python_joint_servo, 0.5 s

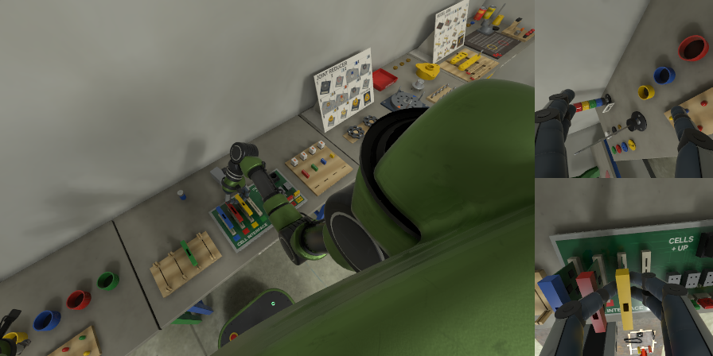R joints 7 10 86 39 -105 92, 502 -212 91, -11 -3 -99, 1 -100 3, 9, tips 0 -14 143, 12 13 146, -12 13 146. L joints 37 1 120 0 -109 0, 472 512 248, 63 47 -62, -50 -37 -78, 126, tips 0 75 145, 12 -74 147, -12 -74 147. Torso joints 775. Base. Head -37 57. Camera 88 -41 927, 43 -33 -84, -60 -80 0
right.servo_j([0.126, 0.182, 1.499, 0.674, -1.829, 1.601])
right.gripper.move(0.009)
right.move_thumb(0.000, -0.014, 0.143)
right.move_index(0.012, 0.013, 0.146)
right.move_middle(-0.012, 0.013, 0.146)
left.servo_j([0.638, 0.009, 2.091, -0.001, -1.899, 0.002])
left.gripper.move(0.126)
left.move_thumb(0.000, 0.075, 0.145)
left.move_index(0.012, -0.074, 0.147)
left.move_middle(-0.012, -0.074, 0.147)
torso.move(0.775)
base.move(0.000, 0.000, 0.000)
head.move(-0.648, 0.999)

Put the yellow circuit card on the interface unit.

right.servo_j([0.124, 0.188, 1.500, 0.678, -1.840, 1.613])
right.gripper.move(0.000)
right.move_thumb(0.000, -0.001, 0.137)
right.move_index(0.012, 0.001, 0.142)
right.move_middle(-0.012, 0.001, 0.142)
left.servo_j([0.638, 0.009, 2.093, 0.000, -1.900, 0.002])
head.move(-0.645, 1.000)
